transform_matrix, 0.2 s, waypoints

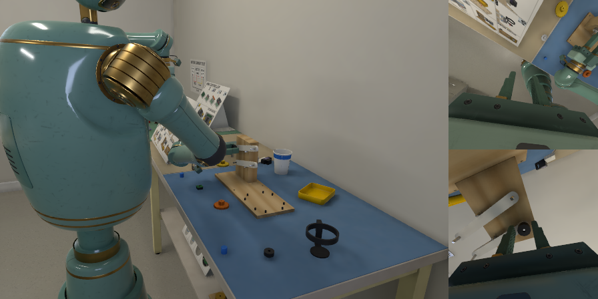R 540 24 126, 96 -29 0, 29 95 11, 34. L 393 286 300, 0 0 -100, 0 -100 0, 32. Base. Camera -234 -840 486, 61 73 -30, 77 -64 2
right matrix: 0.031 0.288 0.957 0.540 0.100 0.952 -0.289 0.024 -0.994 0.105 0.000 0.126; gripper: 0.034
left matrix: 1.000 0.004 0.001 0.393 0.004 -1.000 0.000 0.286 0.001 0.000 -1.000 0.300; gripper: 0.032
base: 0.000 0.000 0.000

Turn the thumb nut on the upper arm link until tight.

right matrix: -0.109 0.269 0.957 0.540 -0.344 0.893 -0.290 0.024 -0.933 -0.361 -0.004 0.126
left matrix: 1.000 0.003 0.001 0.393 0.003 -1.000 0.000 0.286 0.001 0.000 -1.000 0.300
